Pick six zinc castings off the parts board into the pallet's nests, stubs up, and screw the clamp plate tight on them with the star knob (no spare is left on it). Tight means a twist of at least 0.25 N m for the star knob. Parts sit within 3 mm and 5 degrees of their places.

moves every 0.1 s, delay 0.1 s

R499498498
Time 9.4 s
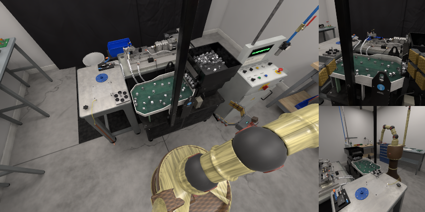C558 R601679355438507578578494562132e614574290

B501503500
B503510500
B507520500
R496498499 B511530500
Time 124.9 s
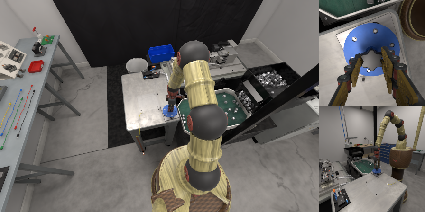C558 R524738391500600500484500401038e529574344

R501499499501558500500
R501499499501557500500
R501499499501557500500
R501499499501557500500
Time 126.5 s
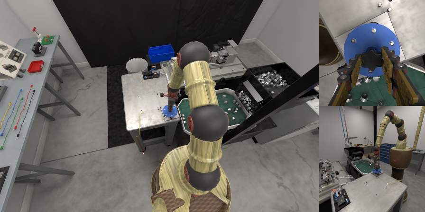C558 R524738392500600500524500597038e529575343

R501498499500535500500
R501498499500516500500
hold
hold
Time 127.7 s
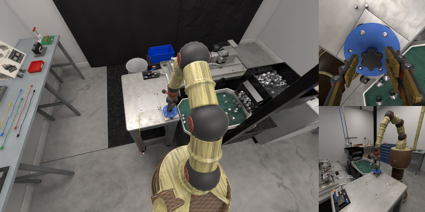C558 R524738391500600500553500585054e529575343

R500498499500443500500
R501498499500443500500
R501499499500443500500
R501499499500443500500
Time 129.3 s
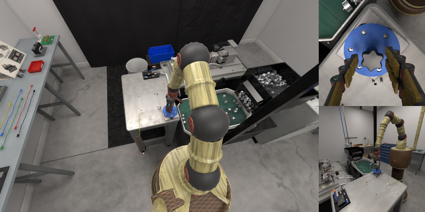C558 R524738391500600500453500412054e529575343

R500498499500443500500
R501498499500443500500
R501499498501443500500
R500499499501443500500
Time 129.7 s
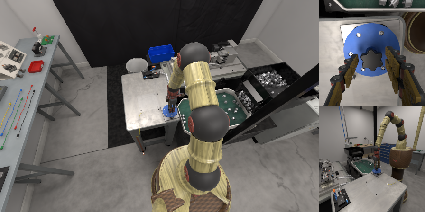C558 R524738391500600500531500405054e529575343

R500498499500443500500
R500498500500444500500
R501498499500448500460
R501499498500466500460
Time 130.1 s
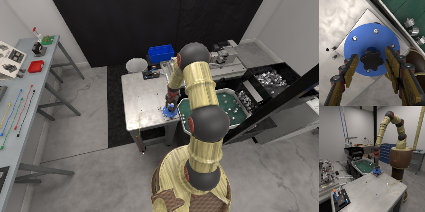C558 R524738391500600500590500456054e529575342

R500498499500485500460
R500498499500496500500
R500498499501499500460
R500498499501500500460
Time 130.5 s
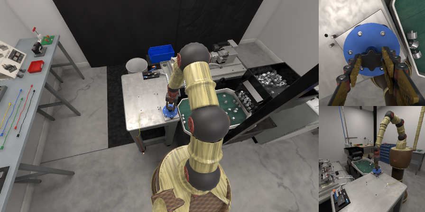C558 R524738391500600500597500477039e529575342

hold
hold
hold
hold
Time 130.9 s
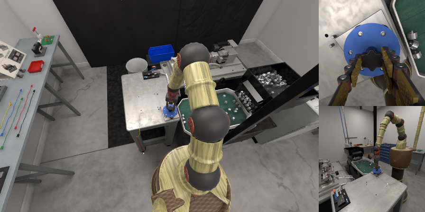C558 R524738391500600500597500477038e529575342

R501498499500523500500
R501498499500545500500
R501498499500556500500
R501498499500557500500
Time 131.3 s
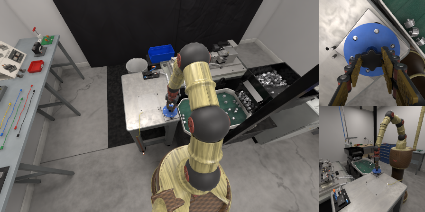C558 R524738391500600500581500441038e529575342

R501498499500557500500
R501498499500557500500
R501498499500557501500
R501498499500558501500
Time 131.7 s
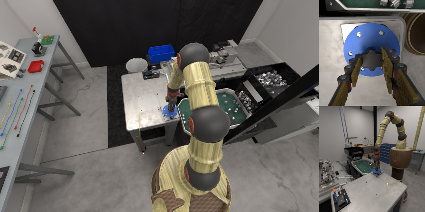C558 R524738391500600500514500401038e529575342

R501498499500558501500
R501498499500557501500
R501498499501557501500
R501498499501557500500
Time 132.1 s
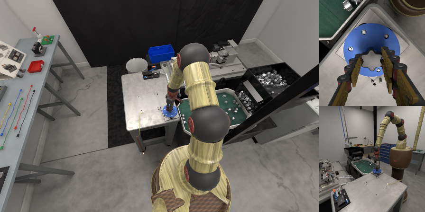C558 R524738391500600500438500421038e529575342

R501498499501558500500
R501499499501557500500
R501499499501557500500
R501499499501557500500
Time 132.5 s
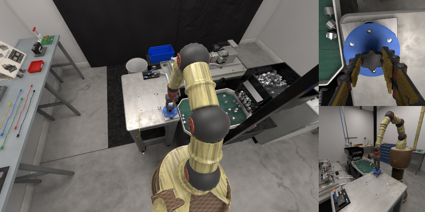C558 R524738391500600500401500490038e529576342

R501499499501558500500
R501499499501557500500
R501499499501557500500
R501499499501557500500
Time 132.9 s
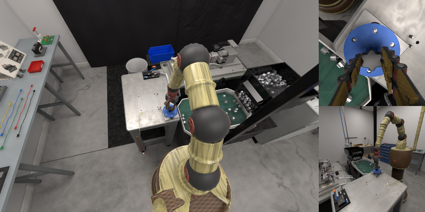C558 R524739391500600500424500565038e529576342

R501499499501557500500
R501499499501557500500
R501499499501558500500
R501499499501557500500
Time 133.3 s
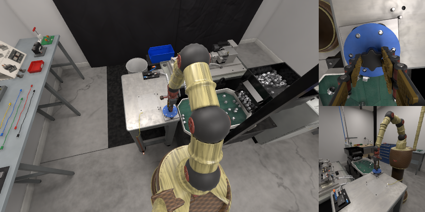C558 R524739391500600500494500600038e529576342

R501498499500556500500
R501498499500552500516
R501498499500535500500
R501498499500516500500
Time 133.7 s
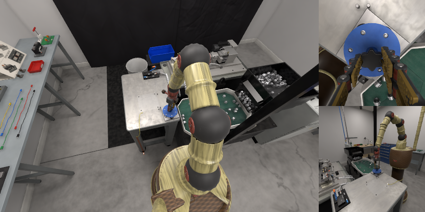C558 R524739391500600500564500577038e530576342

hold
hold
R500499499
hold
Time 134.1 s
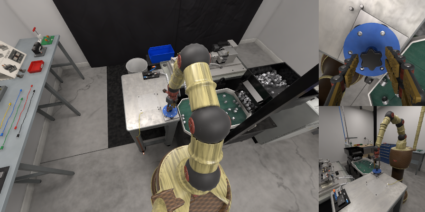C558 R524739391500600500569500572054e529576342

hold
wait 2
R500498499500478500500
R500498499500455500500
R500498499501443500500
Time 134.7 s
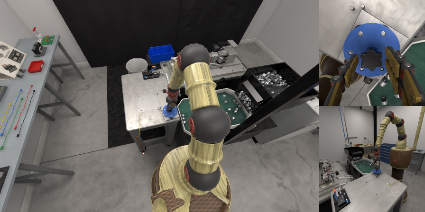C558 R524739391500600500561500579054e529576342

R500499499501443500500
R501499498500443500500
R501499498500443499500
R501498499500443499500
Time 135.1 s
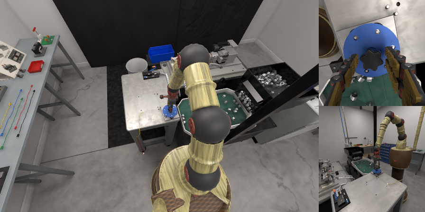C558 R524739391500600500486500599054e529576342

R500498499500443500500
R500498499500443500500
R500499499500443500500
R500499499500443500500
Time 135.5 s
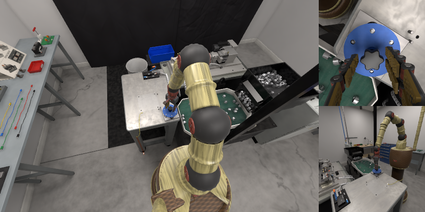C558 R524739391500600500419500559054e529576341

R501499499500443500500
R501498499500443499500
R501498499500443499500
R500498499500443500500
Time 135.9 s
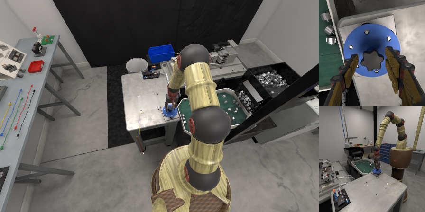C558 R524739391500600500402500482054e529576341

R500499499500443500500
R500498500500443500500
R500498500500443500500
R500498499500443500500
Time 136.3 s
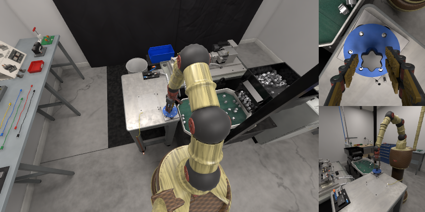C558 R524739391500600500445500417054e529576342

R501499499500443500500
R500499499501442500500
R500498499501443500500
R500498499500443500500
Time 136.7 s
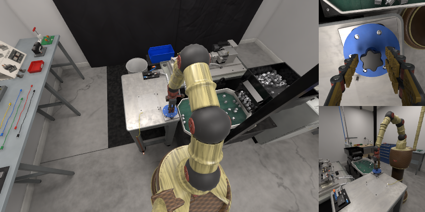C558 R524739391500600500522500402054e529576341

R501498499500443500500
R501499499500444500500
R500499499500448500460
R500498499500466500460
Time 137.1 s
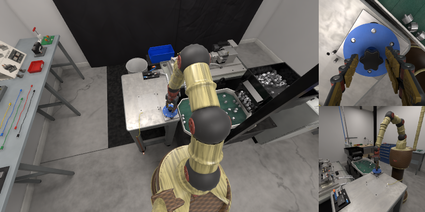C558 R524739391500600500585500448054e529576341

R500498499500485500460
hold
hold
R500498499501500500460
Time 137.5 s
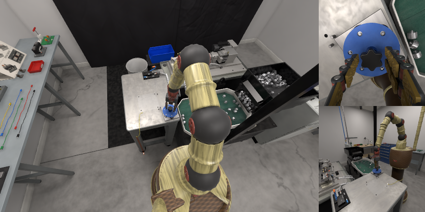C558 R524739391500600500597500477050e529576341

R500498499501500500460
R501498499500500500490
R501498499500500500490
R501498499500500500490
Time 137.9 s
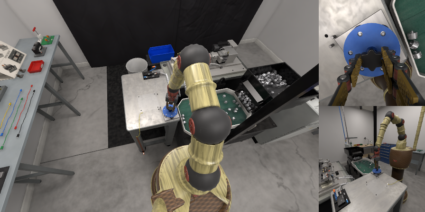C558 R524739391500600500597500477038e529576341

hold
hold
R501498499500523500500
R501498499500546500500
R501498499500558500500
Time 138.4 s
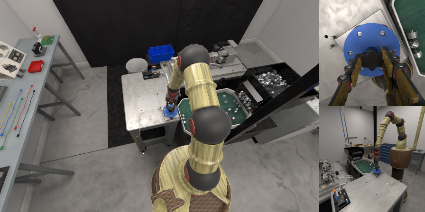C558 R524739391500600500594500467038e529576341

R501498499500558500500
R501499499500558500500
R501499499500558500500
R501499499500559500500
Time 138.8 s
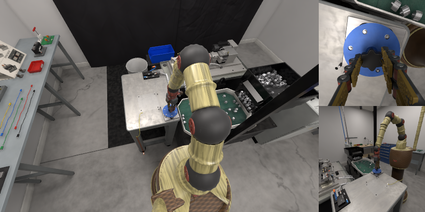C558 R524739391500600500541500409038e529576341

R501499499500559501500
R501499499500559501500
R501499499500558500500
R501499499501558500500
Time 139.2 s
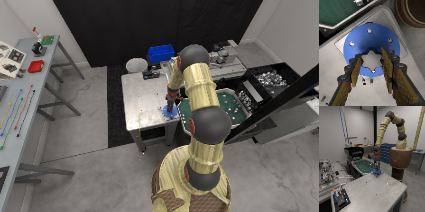C558 R524739391500600500461500408038e529576341

R501499499501559500500
R501499499501559500500
R501499499501558500500
R501499499501558500500
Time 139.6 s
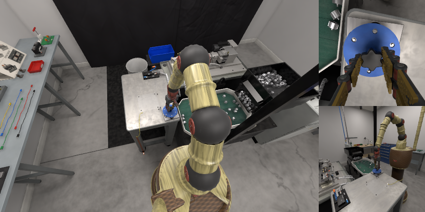C558 R524739391500600500406500467038e529577341

R501499499501559500500
R501499499501559500500
R501499499501558500500
R501499499501558500500
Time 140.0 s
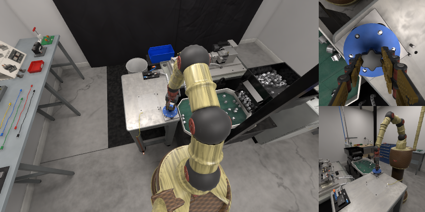C558 R524739392500600500411500546038e529577341

R501499499501557500500
R501499499501548500500
R501499499501537500500
R501499499501531500500
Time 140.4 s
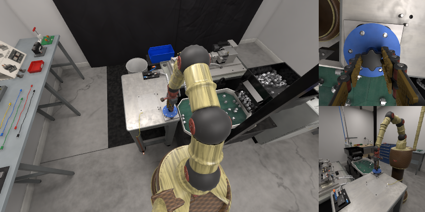C558 R524739392500600500468500595038e530577341

R501499499501530500500
R501498499501530500500
R501498499500530500500
R501498499500530500500
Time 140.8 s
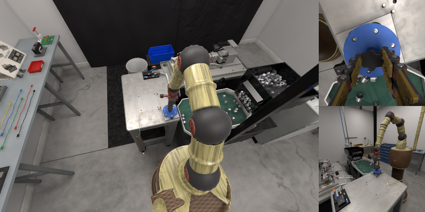C558 R524739391500600500510500599038e530577341

R500498499500528500500
R500498499500519500500
hold
hold
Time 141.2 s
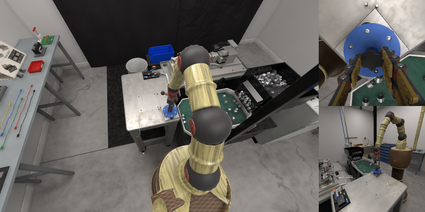C558 R524739391500600500543500590038e529577341

hold
R501498499500502499518
hold
R501498499500502500500
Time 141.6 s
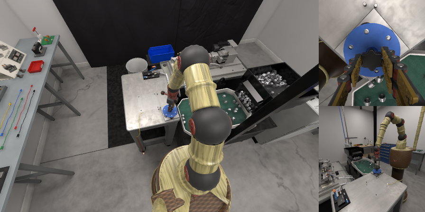C558 R524739391500600500544500590038e529577341

hold
hold
R500499499
hold
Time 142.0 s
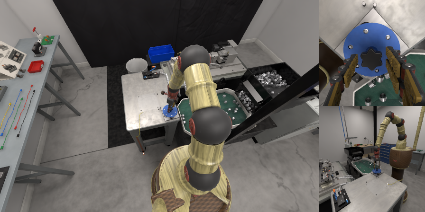C558 R524739391500600500546500589056e529577341

hold
R500495499
R500489499
R500478498500500500540
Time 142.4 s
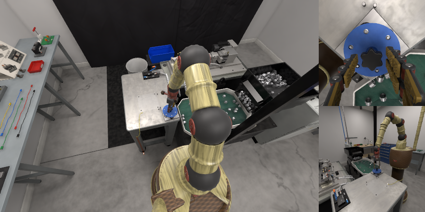C558 R524738391500600500546500589056e529576341

R501465497500500500540
R501455492500500500540
R502450484500500500540
R503453475500500500540
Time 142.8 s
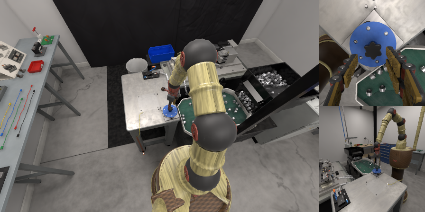C558 R524724389500600500546500589058e530567334

R504459470500500500540
R504470471499500500540
R503480479499500500540
R502489489499500500540
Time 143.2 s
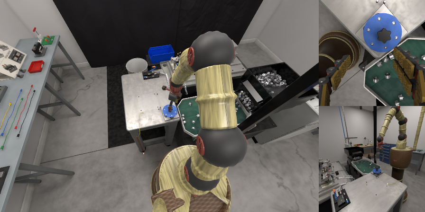C558 R525709380500600501546499589090e532554320

R501496495499500500538
hold
hold
R501498499
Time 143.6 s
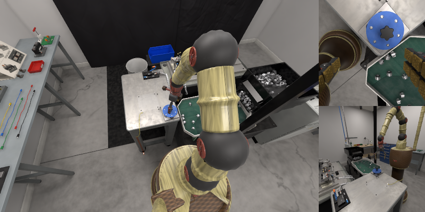C558 R525708378500600501546500589124e532552317

hold
hold
hold
hold
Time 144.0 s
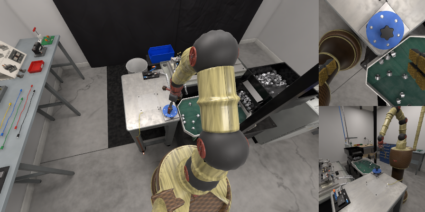C558 R525708378500600500546500589132e532552317

hold
hold
hold
hold
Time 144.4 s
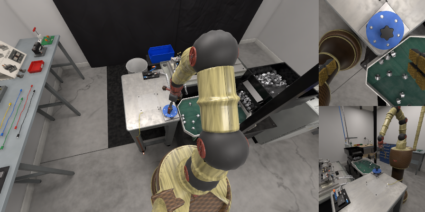C558 R525708378500600500546500589132e532552317

hold
hold
hold
hold
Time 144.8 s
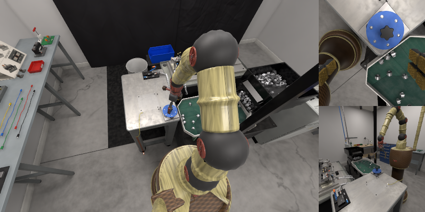C558 R525708378500600500546500589132e532552317

done
